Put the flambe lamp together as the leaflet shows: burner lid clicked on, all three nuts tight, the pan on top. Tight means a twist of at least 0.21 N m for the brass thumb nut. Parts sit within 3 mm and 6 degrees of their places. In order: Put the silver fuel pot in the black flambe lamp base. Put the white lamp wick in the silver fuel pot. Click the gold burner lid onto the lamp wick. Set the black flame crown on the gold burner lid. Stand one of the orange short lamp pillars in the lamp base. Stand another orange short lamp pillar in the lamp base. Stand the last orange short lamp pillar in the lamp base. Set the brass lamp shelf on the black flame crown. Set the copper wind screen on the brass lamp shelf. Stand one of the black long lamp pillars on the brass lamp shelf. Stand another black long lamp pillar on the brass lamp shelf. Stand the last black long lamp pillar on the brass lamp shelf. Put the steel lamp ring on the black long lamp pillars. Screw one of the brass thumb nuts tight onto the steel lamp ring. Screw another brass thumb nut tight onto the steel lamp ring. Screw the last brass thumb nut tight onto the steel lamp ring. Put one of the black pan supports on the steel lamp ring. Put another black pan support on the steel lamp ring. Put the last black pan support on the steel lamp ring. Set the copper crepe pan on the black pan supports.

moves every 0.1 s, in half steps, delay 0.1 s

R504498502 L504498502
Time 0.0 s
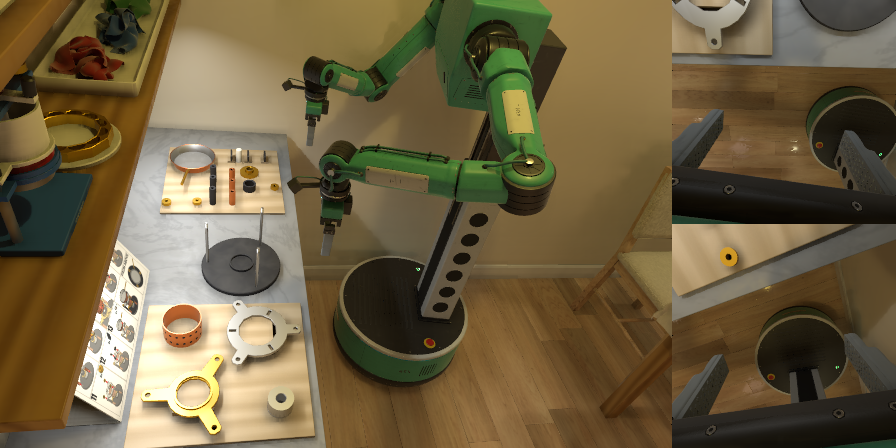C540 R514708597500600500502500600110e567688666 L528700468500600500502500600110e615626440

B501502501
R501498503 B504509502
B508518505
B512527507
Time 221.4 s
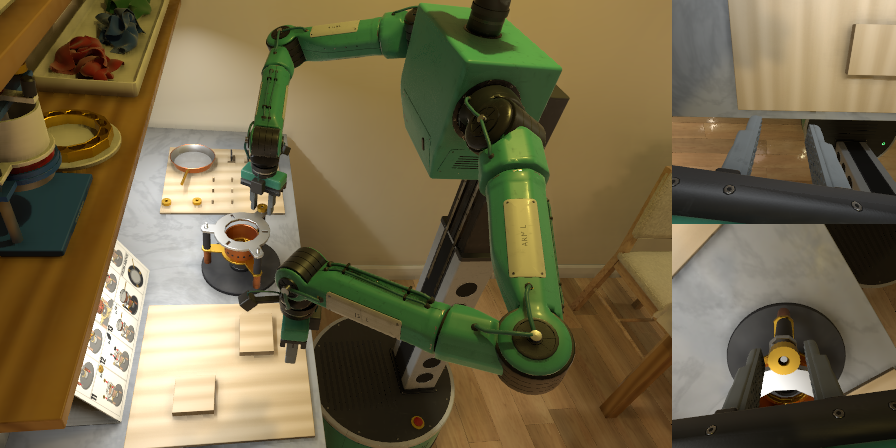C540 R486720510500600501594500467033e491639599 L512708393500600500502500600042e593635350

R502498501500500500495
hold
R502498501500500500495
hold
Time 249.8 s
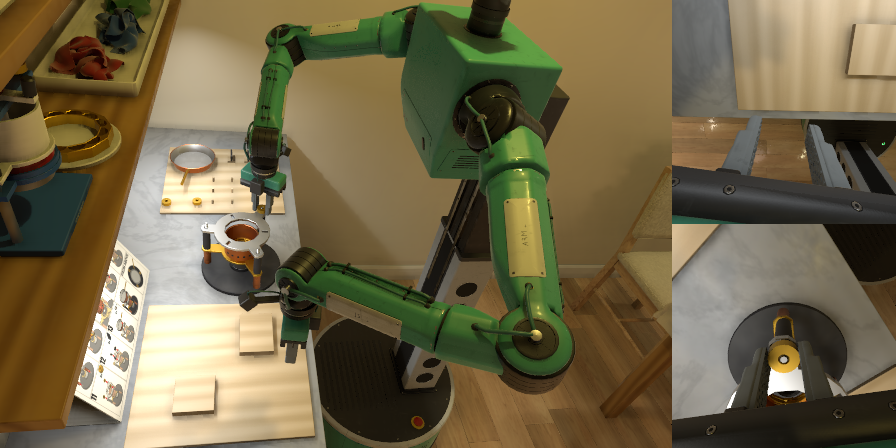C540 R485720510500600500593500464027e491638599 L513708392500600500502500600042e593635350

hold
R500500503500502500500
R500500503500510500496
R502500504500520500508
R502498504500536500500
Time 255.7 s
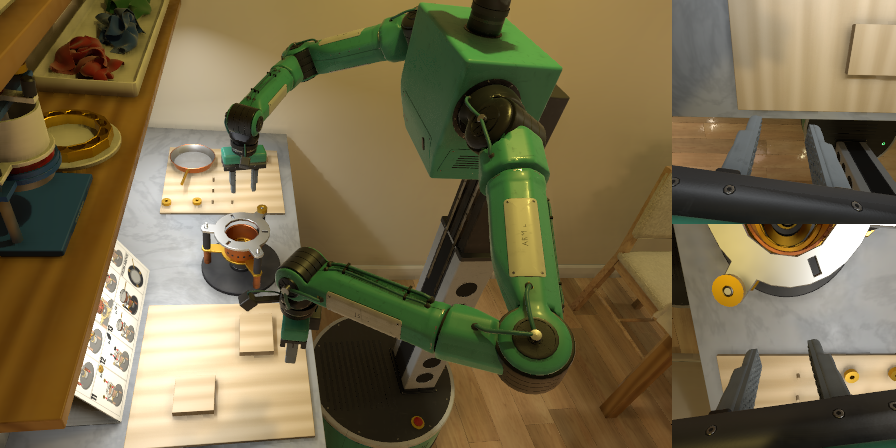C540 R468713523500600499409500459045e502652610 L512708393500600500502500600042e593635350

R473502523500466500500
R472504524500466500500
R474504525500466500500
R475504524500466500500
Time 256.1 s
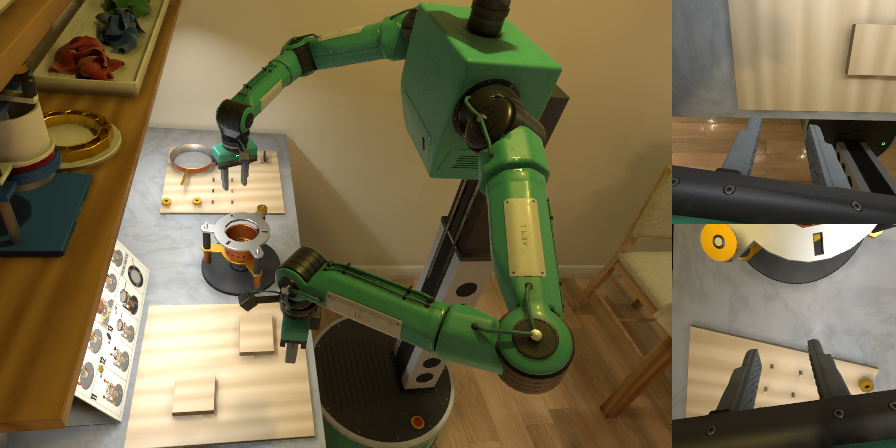C540 R462714528501600500423500436045e501649612 L512708393500600500502500600042e593635350

R476504522500466500500
R477506521499466502500
R477508521499468502500
R476510522500468500500e493486500
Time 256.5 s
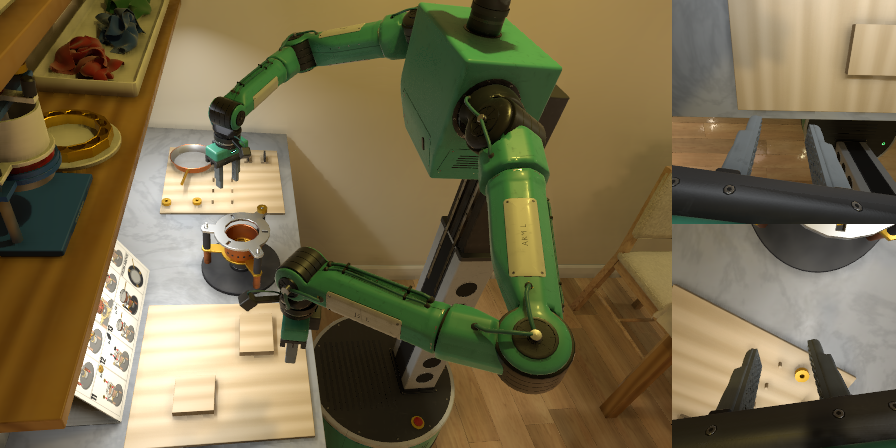C540 R457716532501600499442500419045e501647614 L512708393500600500502500600042e593635350

R473512523500466500500
R473512523500466500500
R475512521500466500500
R473512520499466502500
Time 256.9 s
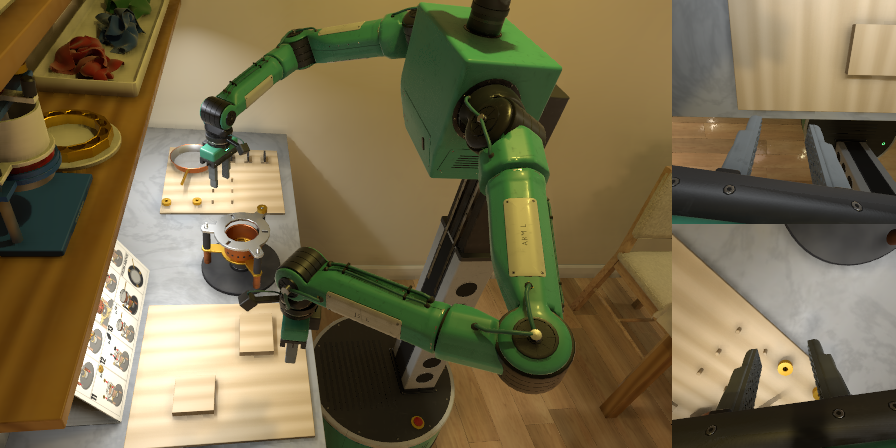C540 R451719536501600500462500408045e500645614 L512708393500600500502500600042e593635350

R473512520499466502500
R475512521502466501500
R475514521500468500500
R475516521500468500500
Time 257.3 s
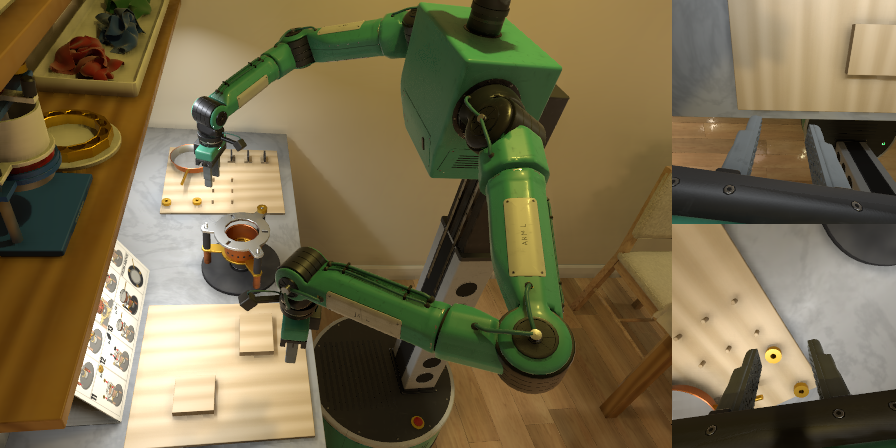C540 R445722540501600500487500401045e499644613 L512708393500600500502500600042e593635350

R473516523499466502500
R472516524499466502500
R471518526500466500500
R472520524500466500500
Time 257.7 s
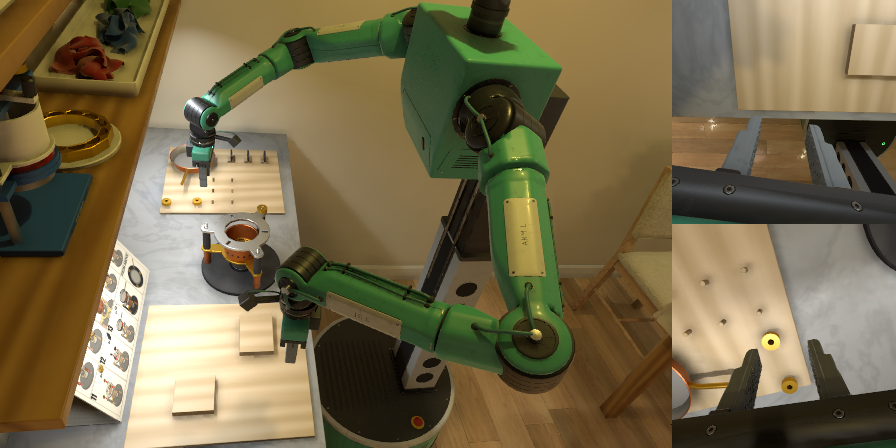C540 R438726545501600500513500401045e498644611 L512708393500600500502500600042e593635350

R473528523499466502500
R476536522500468503500
R483544517502474501500
R488548509500480500500
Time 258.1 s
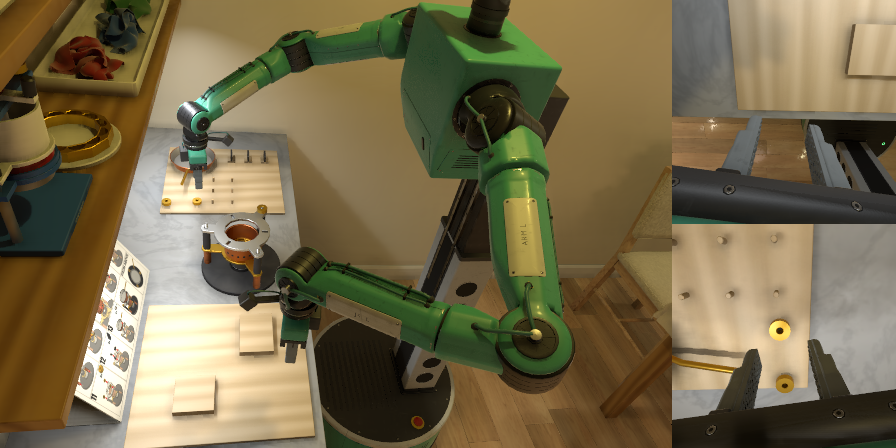C540 R433734549501600500536500407045e498647608 L512708393500600500502500600042e593635350

R495546506500488500500
R498538503
R500530503
R502524501e497508483
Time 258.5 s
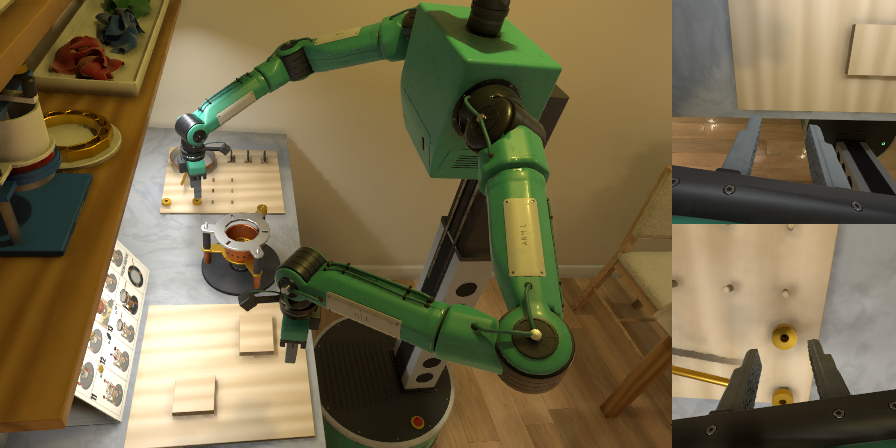C540 R432744550501600500540500409045e498651604 L512708393500600500502500600042e593635350

R503518500
R502512501
R503506502
hold
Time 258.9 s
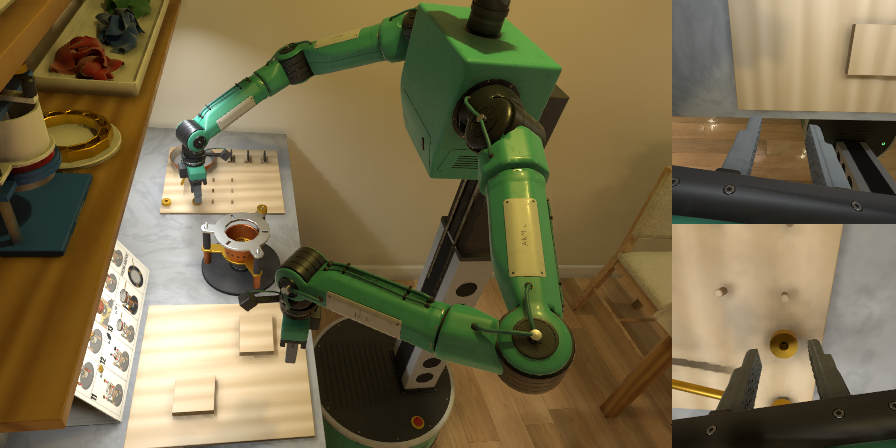C540 R432747550501600500540500409045e498652602 L512708393500600500502500600042e594635350

hold
R503500502
R503502502
R503504502
R503506502
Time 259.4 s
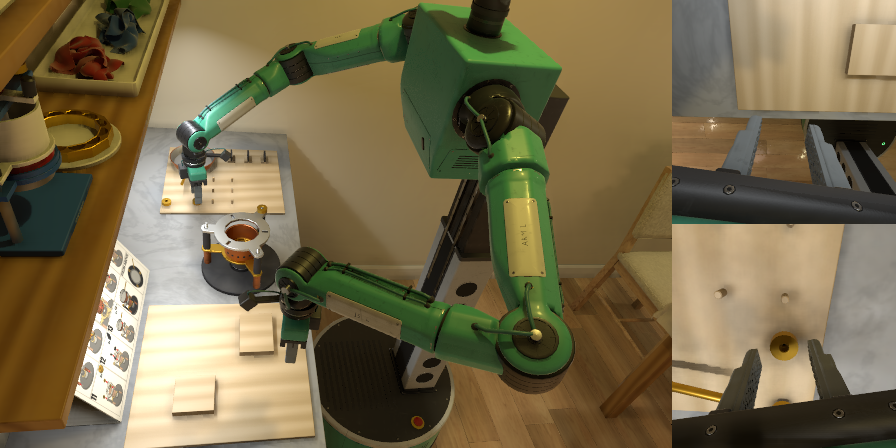C540 R432748550501600501540500409045e498652602 L512708393500600500502500600042e594635350

R503510502
R503512502
R504512501
R504514501
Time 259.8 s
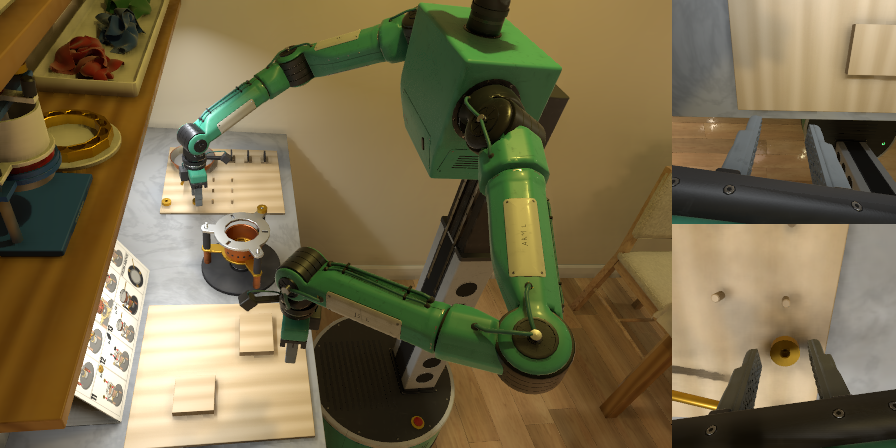C540 R432751550501600500540500409045e498653601 L512708393500600500502500600042e594635350

R504512501
R502508501
R502504501
hold
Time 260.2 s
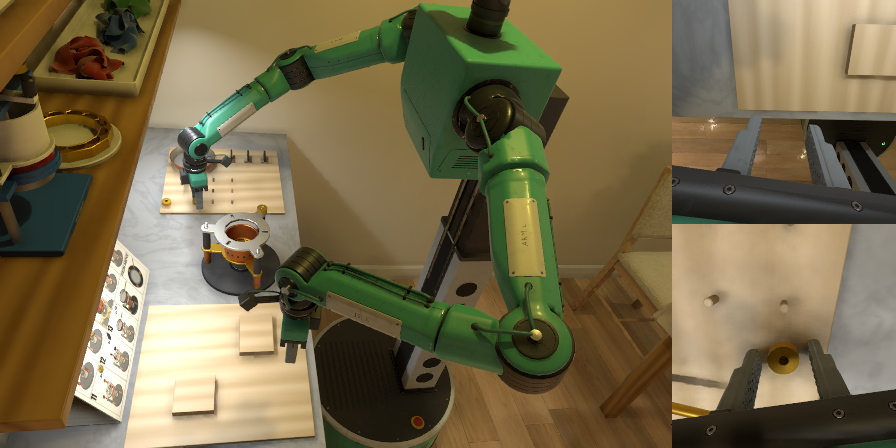C540 R433753550501600500540500408045e499655600 L512708393500600500502500600042e594635350

hold
R500498503499500502460
R500498503499500502460
R503500502500500500460
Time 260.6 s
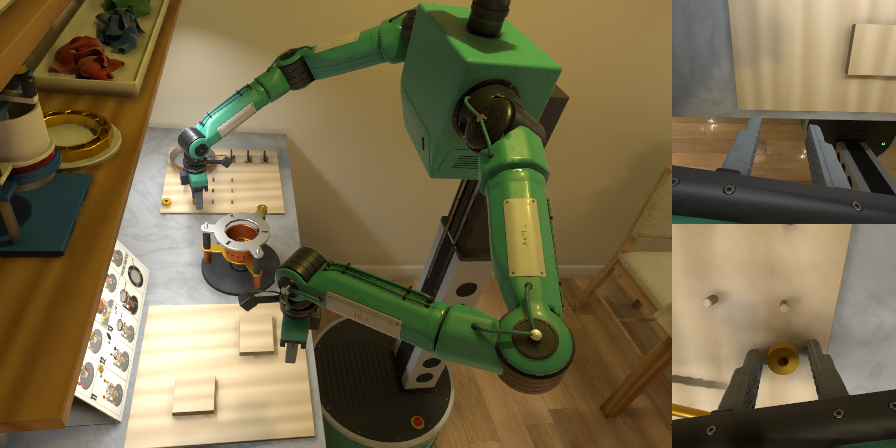C540 R432753550500600500540500408028e499655600 L512708393500600500502500600042e594635350

R503498502500500500490
R502498501500500500490
R502498501500500500490
hold
hold
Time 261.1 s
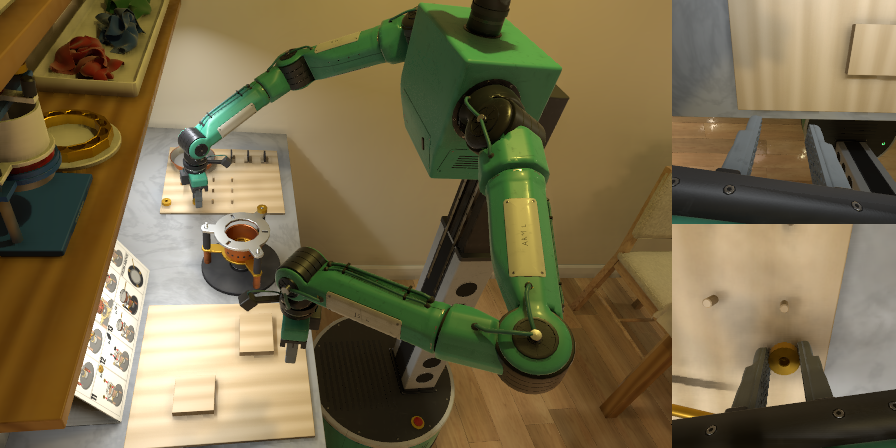C540 R433753550500600500540500408027e499655600 L512708393500600500502500600042e594635350

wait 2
R502494501
R502488501
R503476502
R504466501
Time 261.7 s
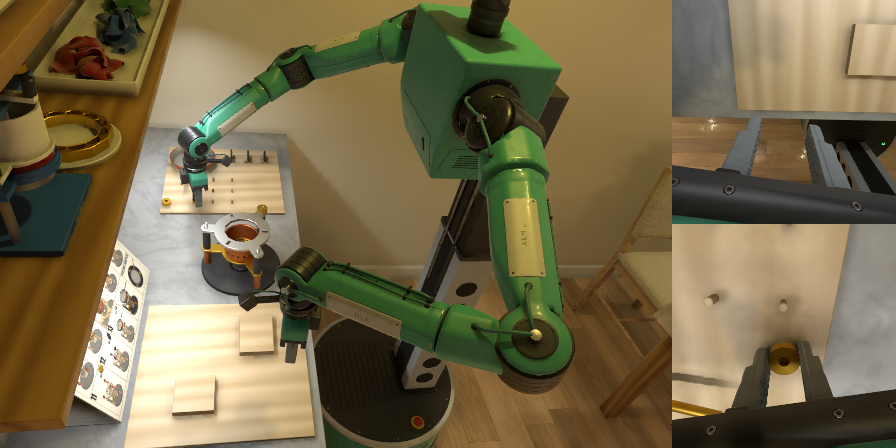C540 R433751550500600500540500408027e499654601 L512708393500600500502500600042e594635350

R504456501
R507450500
R508438499
R509430492e491466518
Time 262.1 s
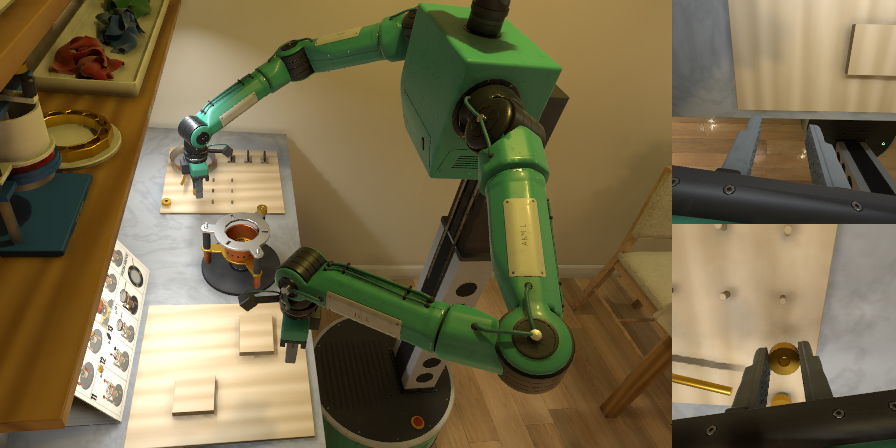C540 R434738549500600500540500408027e498649607 L512708393500600500502500600042e594635350

R517432480498494499500
R527436470500486500500
R535444459500482500500
R538452451501480498500
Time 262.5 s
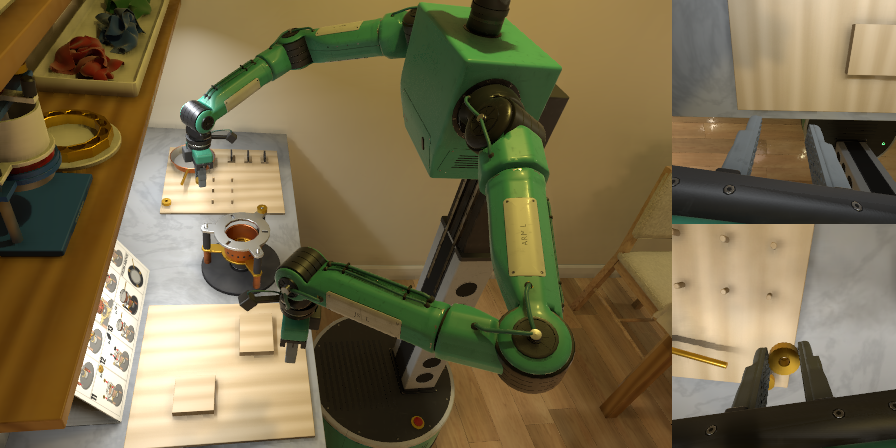C540 R438726543500600500548500412027e497643610 L512708393500600500502500600042e593635350

R541460451501478498500
R541464448498476499500
R544466448498474499500
R545466449500474500500
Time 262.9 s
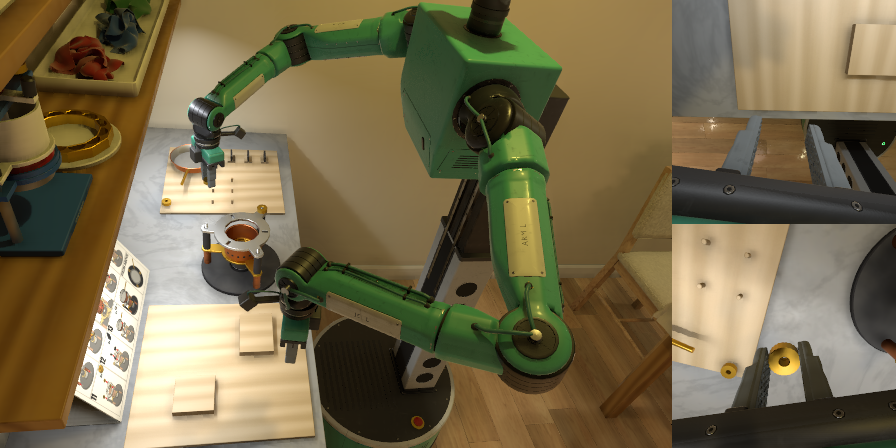C540 R447718531500600500563500423027e495641608 L512708393500600500502500600042e593635350

R544468448500474500500e485486476
R540470445500472500500
R543476442500472500500
R544482441498472499500
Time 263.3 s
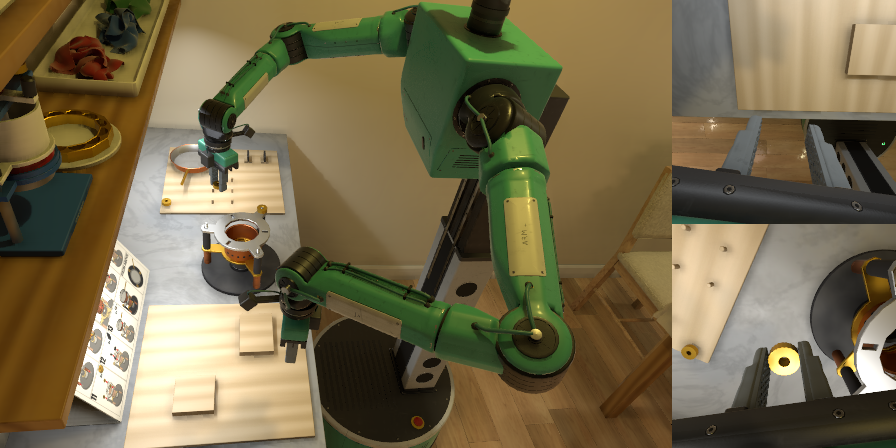C540 R456712519500600501578501437027e492638603 L512708393500600500502500600042e593634350

R544488438498472499500
R544494438500472500500
R543498435500472500500
R543496435500472500500
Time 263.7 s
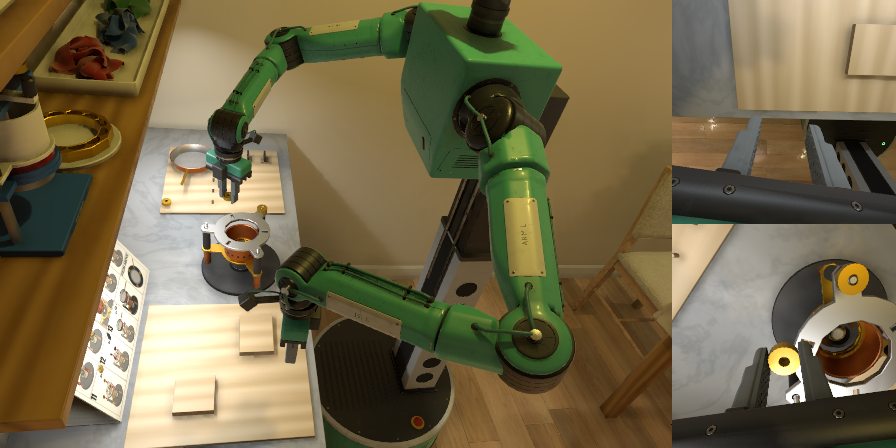C540 R465711504500600501590500456027e489639593 L512708393500600500502500600042e593634350

R543496435500474500500
R544498438498476499500
R544498441498476499500
R544498441500478500500
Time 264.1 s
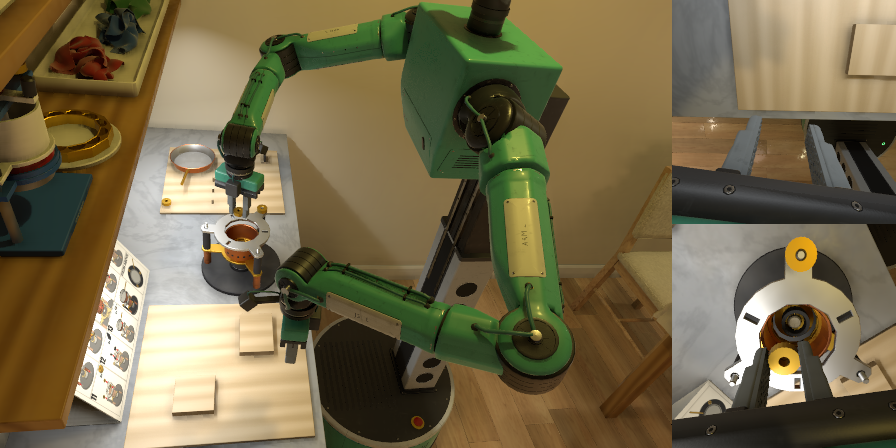C540 R475710490501600500596499474027e488641581 L512708392500600500502500600042e593634350

R544498441499480502500
R543496445499484502500
R540498450500488500500
R532504457500492500500
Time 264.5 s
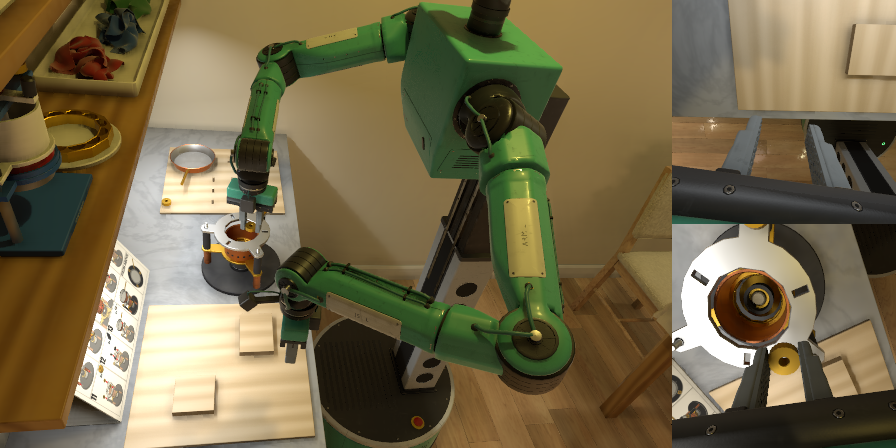C540 R483710477500600501599500486027e487642569 L512708392500600500502500600042e593635350

R525508466
R518508476
R512508484
R507510490
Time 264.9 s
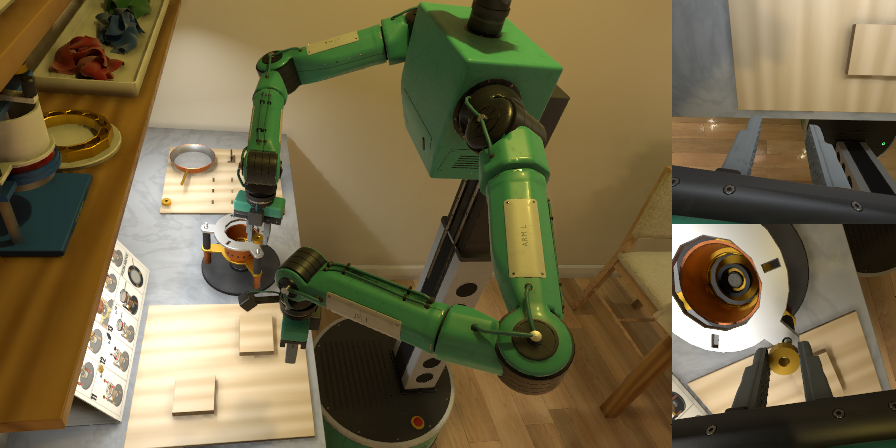C540 R487713471500600501599500487027e488644563 L512708393500600500502500600042e593635350

R505510496
R503508500
R500504503
R502500504
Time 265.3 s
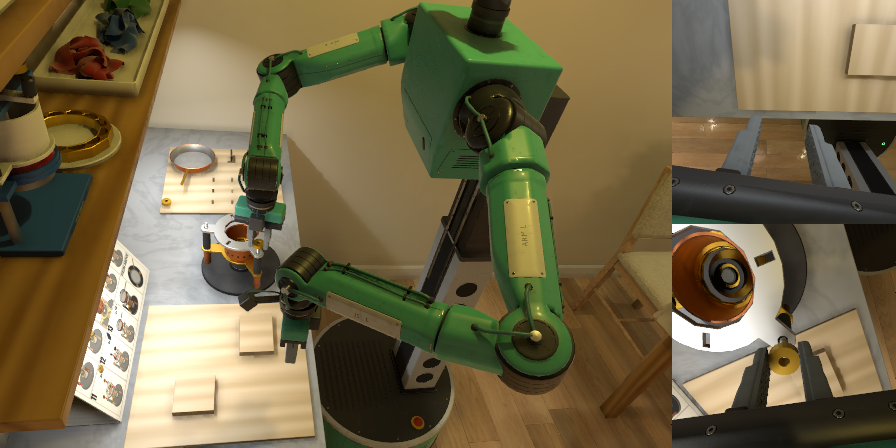C540 R487715470500600501599500487027e489645562 L512708393500600500502500600042e593635350

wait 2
R502498504
R502500504
R504502505
R502502507
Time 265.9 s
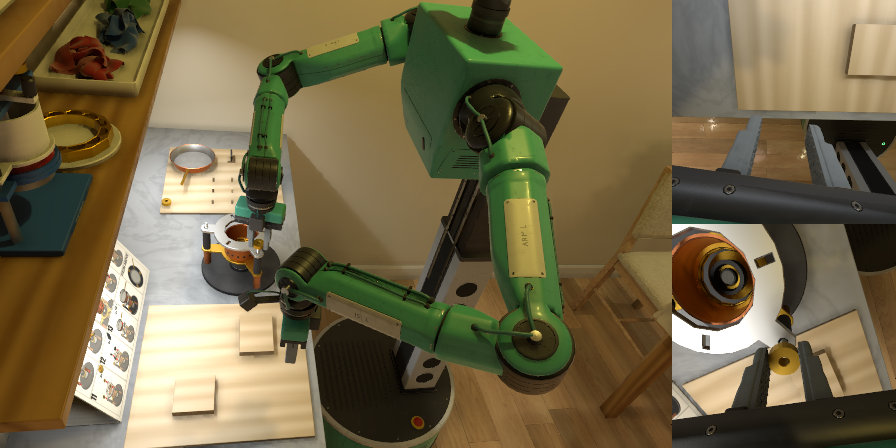C540 R488715470500600501599500487027e489645562 L512708393500600500502500600042e593635350

R502504504
R502504501
R502506501
R502506504
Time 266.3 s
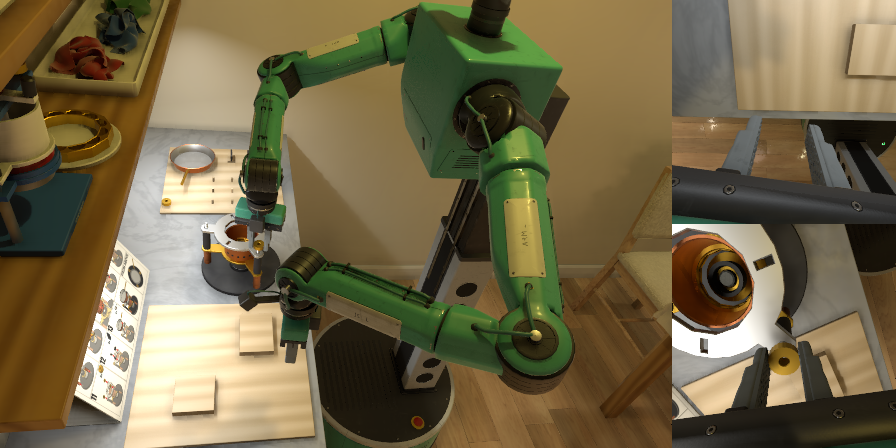C540 R488717470500600501599500487027e489646562 L512708393500600500502500600042e593635350

R502506504
R503506502
R503506502
R503504502
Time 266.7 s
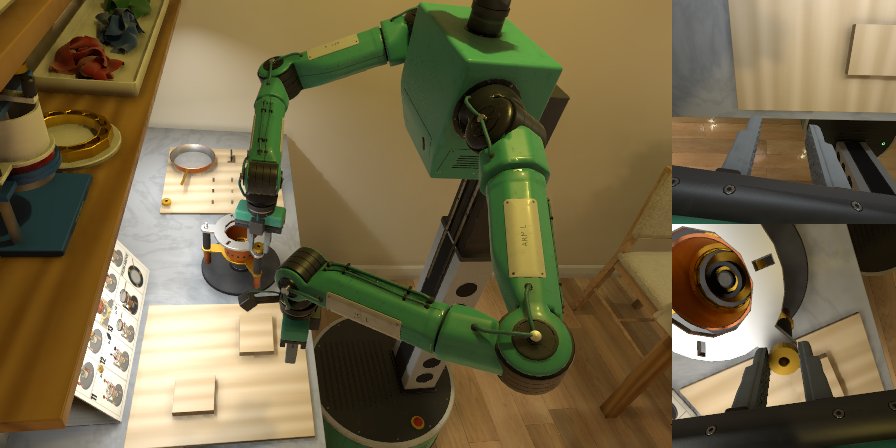C540 R488718470500600500599501487027e490647562 L512708393500600500502500600042e593635350

R503502502
R503500502
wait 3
R503502502500502500500
R503502502500510500500e498498496
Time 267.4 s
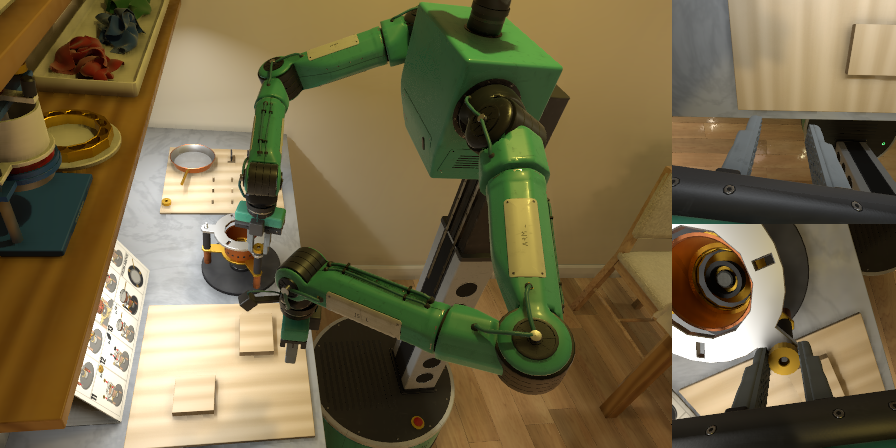C540 R488719470500600501599500487027e490647562 L512708393500600500502500600042e593635350

R503502502500520500500
R503502502500538500500
R503502502498556499500
R503502502498576499500
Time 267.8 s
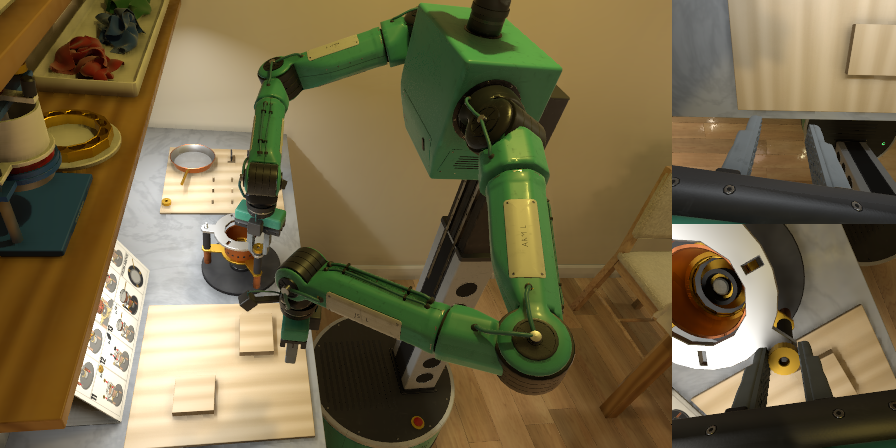C540 R488719470500600500594500466027e490648562 L512708393500600500502500600042e593635350

R503502502500592500500
R502502504500600500500
R500502503500604500500
R500502503500606500500
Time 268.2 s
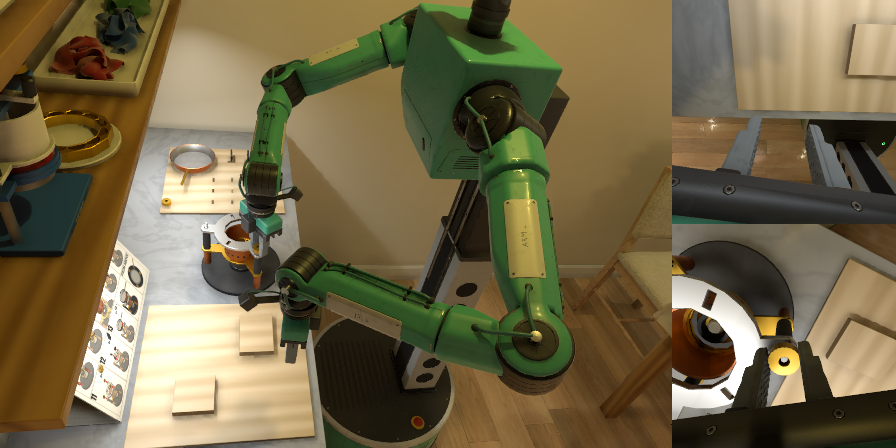C540 R488719470500600500551500414027e494655563 L513708392500600500502500600042e593635350

R500502503500606500500
R500502503500606500500
R502502504500606500500
R501502506500606500500
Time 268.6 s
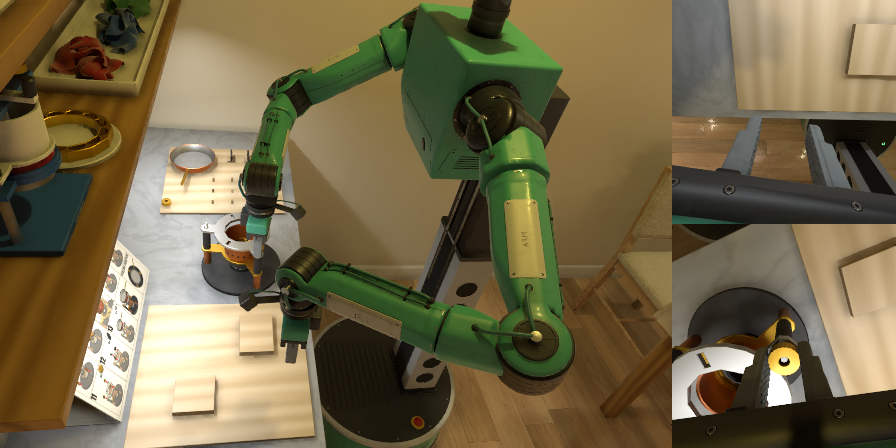C540 R488719470500600500465500406027e498663563 L512708392500600500502500600042e593635350

R501502506500606500500
R501502506500606500500
R501502506500606500500
R501502506500606500500
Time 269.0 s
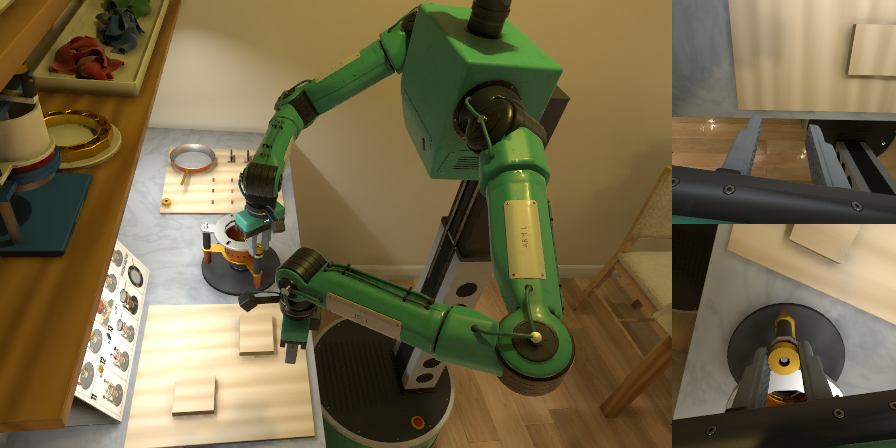C540 R488719470500600500413500450027e505671562 L513708392500600500502500600042e593635350

R501502506500606500500
R502502507500606500500
R501502508500606500500
R502502507500606500500
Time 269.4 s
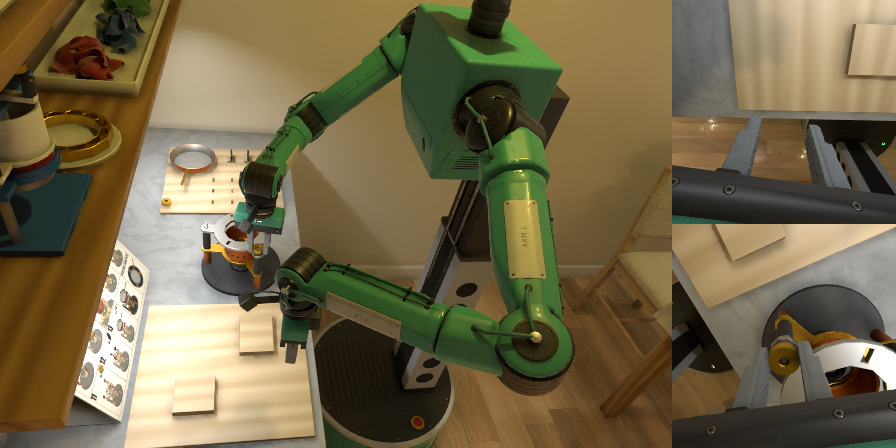C540 R488719470500600499404500527027e513679559 L512708392500600500502500600042e593635350

R502500507500606500500
R502500507500606500500e539528477
R502500507500606500500
R502500507500606500500
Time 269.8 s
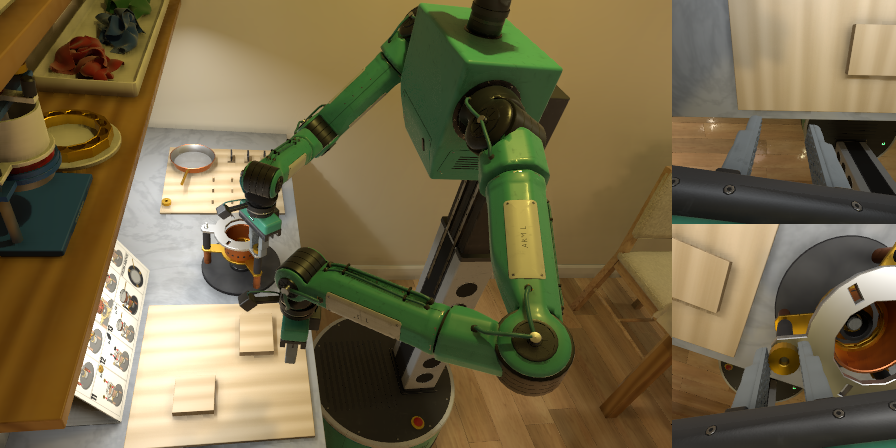C540 R487719470499600499451500587027e522685555 L512708392500600500502500600042e593635350

R504500505500606500500
R504500505500606500500
R504500505500606500500
R504500505501606498500e550516460
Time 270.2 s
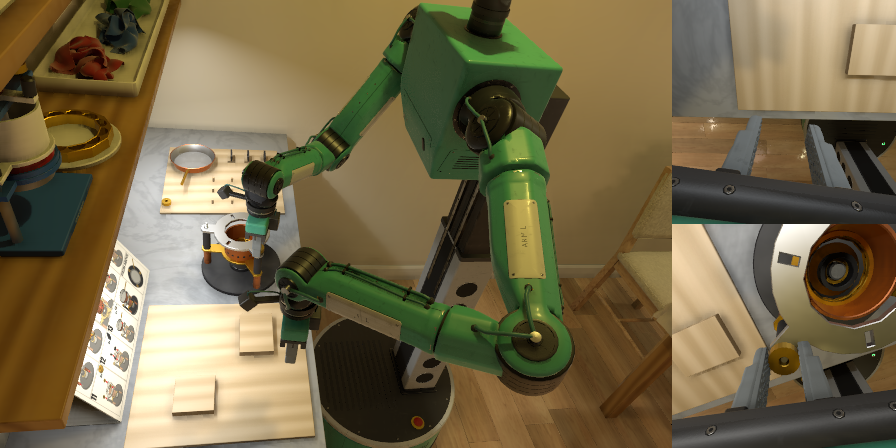C540 R487719470499600500528500596027e534691547 L512708393500600500502500600042e593635350

R504500505501606498500e534508471
R504500505500606500500e515502486
R505500504500606500500e501500496
R505500504500602500500e494498501
